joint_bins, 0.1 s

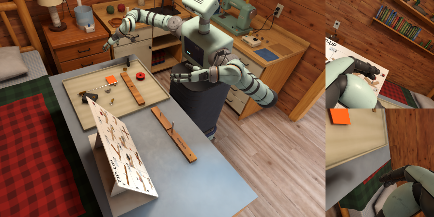R joints 64 79 -35 122 91 -120 71, 520 -347 130, 2 -53 -84, 99 13 -6, 81, tips 13 -10 103, 20 89 104, 5 90 105. L joints 20 90 30 109 128 -55 89, 492 311 381, 27 -93 -24, -96 -28 2, 81, tips 13 10 103, 18 -89 104, 3 -89 105. Torso joints 178. Base. Camera 968 836 913, -42 -53 -74, -83 55 7

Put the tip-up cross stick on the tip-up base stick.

130 127 127 127 136 118 151 255 128 128 128 128 128 128 128 128 128 128 128 127 128 128 128 128 255 128 128 128 128 128 128 128 128 128 128 128 128 128
